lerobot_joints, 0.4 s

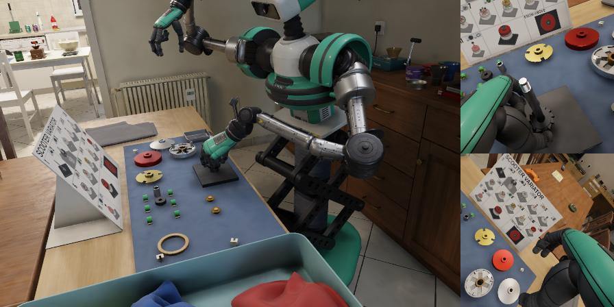R joints 113 67 -51 122 89 -106 49, 425 -239 392, 1 0 -100, 100 4 1, 66, tips 15 5 124, 24 85 125, 6 88 125, -10 40 66, -22 39 60. L joints 47 45 -55 130 38 -67 62, 428 7 59, -11 -38 -92, -96 27 1, 28, tips 16 -17 124, 15 -75 125, 6 -45 63, -10 -43 56, -22 -42 51. Torso joints 175. Base. Camera 913 922 572, -47 -78 -43, -84 54 -6
{"right_j1.pos": 112.6, "right_j2.pos": 67.4, "right_j3.pos": -51.5, "right_j4.pos": 121.7, "right_j5.pos": 88.9, "right_j6.pos": -105.5, "right_j7.pos": 49.1, "right_grip.pos": 69, "right_thumb_x.pos": 15.2, "right_thumb_y.pos": 5.2, "right_thumb_z.pos": 124.3, "right_index_x.pos": 23.9, "right_index_y.pos": 84.9, "right_index_z.pos": 125.5, "right_middle_x.pos": 5.8, "right_middle_y.pos": 88.4, "right_middle_z.pos": 125.3, "right_ring_x.pos": -9.9, "right_ring_y.pos": 40.1, "right_ring_z.pos": 66.3, "right_little_x.pos": -21.7, "right_little_y.pos": 38.7, "right_little_z.pos": 59.7, "left_j1.pos": 47.4, "left_j2.pos": 45.2, "left_j3.pos": -55.0, "left_j4.pos": 130.3, "left_j5.pos": 38.0, "left_j6.pos": -66.7, "left_j7.pos": 62.3, "left_grip.pos": 29, "left_thumb_x.pos": 15.9, "left_thumb_y.pos": -17.2, "left_thumb_z.pos": 124.3, "left_index_x.pos": 14.9, "left_index_y.pos": -75.5, "left_index_z.pos": 125.2, "left_middle_x.pos": 6.1, "left_middle_y.pos": -45.0, "left_middle_z.pos": 62.6, "left_ring_x.pos": -10.5, "left_ring_y.pos": -43.0, "left_ring_z.pos": 56.0, "left_little_x.pos": -21.9, "left_little_y.pos": -42.1, "left_little_z.pos": 50.8, "t1.pos": 175.2, "forward.pos": 0.0, "left.pos": 0.0, "turn_left.pos": 0.0}

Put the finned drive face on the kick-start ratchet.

{"right_j1.pos": 98.9, "right_j2.pos": 82.7, "right_j3.pos": -53.7, "right_j4.pos": 130.5, "right_j5.pos": 86.0, "right_j6.pos": -87.0, "right_j7.pos": 41.7, "right_grip.pos": 40, "right_thumb_x.pos": 15.2, "right_thumb_y.pos": 20.0, "right_thumb_z.pos": 124.4, "right_index_x.pos": 23.9, "right_index_y.pos": 73.0, "right_index_z.pos": 125.4, "right_middle_x.pos": 6.8, "right_middle_y.pos": 75.7, "right_middle_z.pos": 125.4, "right_ring_x.pos": -9.7, "right_ring_y.pos": 40.4, "right_ring_z.pos": 66.7, "right_little_x.pos": -21.5, "right_little_y.pos": 38.6, "right_little_z.pos": 59.6, "left_j1.pos": 49.7, "left_j2.pos": 45.4, "left_j3.pos": -54.8, "left_j4.pos": 131.2, "left_j5.pos": 40.2, "left_j6.pos": -68.4, "left_j7.pos": 63.1, "left_grip.pos": 40, "left_thumb_x.pos": 14.8, "left_thumb_y.pos": -10.3, "left_thumb_z.pos": 124.3, "left_index_x.pos": 14.9, "left_index_y.pos": -82.5, "left_index_z.pos": 125.2, "left_middle_x.pos": 6.1, "left_middle_y.pos": -44.7, "left_middle_z.pos": 69.5, "left_ring_x.pos": -10.4, "left_ring_y.pos": -40.3, "left_ring_z.pos": 62.7, "left_little_x.pos": -21.0, "left_little_y.pos": -39.5, "left_little_z.pos": 57.5, "t1.pos": 176.6, "forward.pos": 0.0, "left.pos": 0.0, "turn_left.pos": 0.0}
